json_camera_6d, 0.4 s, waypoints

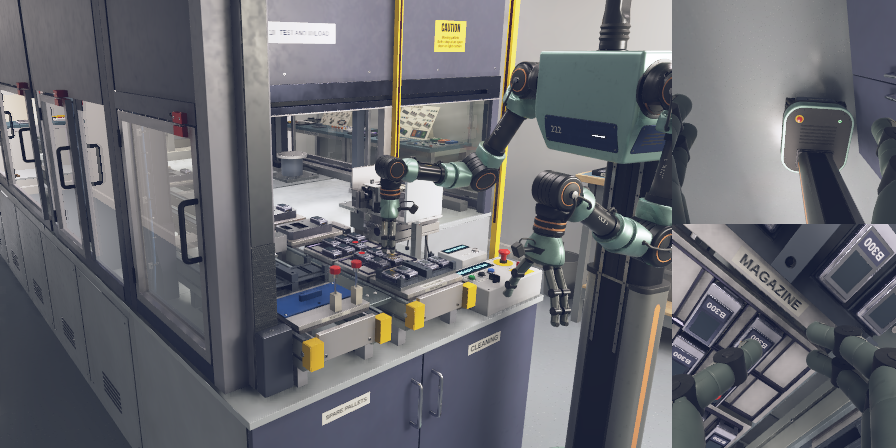R 158 64 1720, 0 96 28, -14 28 -95, 32, tips 0 -25 145, 12 24 146, -12 24 146. L 398 161 1164, -12 97 23, -40 -26 88, 126, tips 0 75 145, 12 -74 147, -12 -74 147. Base. Camera 798, 0 -96 -29
{"right": {"position": [0.158, 0.064, 1.720], "rotation": [0.990, 0.035, -0.134, -0.139, 0.282, -0.949], "gripper": 0.032, "thumb": [0.000, -0.025, 0.145], "index": [0.012, 0.024, 0.146], "middle": [-0.012, 0.024, 0.146]}, "left": {"position": [0.398, 0.161, 1.164], "rotation": [-0.909, -0.011, -0.416, -0.400, -0.259, 0.879], "gripper": 0.126, "thumb": [0.000, 0.075, 0.145], "index": [0.012, -0.074, 0.147], "middle": [-0.012, -0.074, 0.147]}, "base": [0.000, 0.000, 0.000]}

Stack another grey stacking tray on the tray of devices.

{"right": {"position": [0.093, 0.057, 1.730], "rotation": [0.837, 0.155, -0.524, -0.547, 0.239, -0.802], "gripper": 0.034, "thumb": [0.000, -0.026, 0.145], "index": [0.012, 0.025, 0.147], "middle": [-0.012, 0.025, 0.147]}, "left": {"position": [0.398, 0.161, 1.164], "rotation": [-0.909, -0.011, -0.417, -0.400, -0.260, 0.879], "gripper": 0.126, "thumb": [0.000, 0.075, 0.145], "index": [0.012, -0.074, 0.147], "middle": [-0.012, -0.074, 0.147]}, "base": [0.000, 0.000, 0.000]}
